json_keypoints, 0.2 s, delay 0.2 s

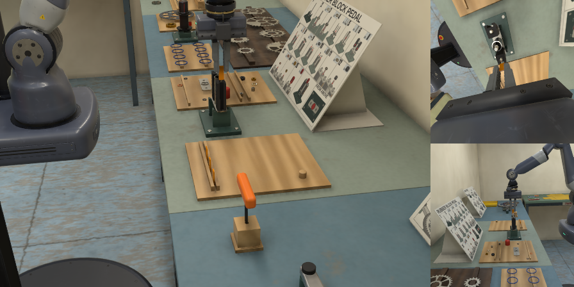R 482 -25 1023, 0 0 -100, 100 0 0, 11. Base. Camera 295 -1205 1456, 13 87 -47, 99 -15 -2
{"arm": {"points": [482.5, -25.6, 1143.4, 466.9, -25.1, 1023.4, 498.0, -25.1, 1023.4]}, "base": [0.0, 0.0, 0.000]}

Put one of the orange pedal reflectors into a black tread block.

{"arm": {"points": [482.0, -26.1, 1140.7, 467.7, -25.6, 1020.7, 496.5, -25.6, 1020.7]}, "base": [0.1, 0.0, 0.000]}
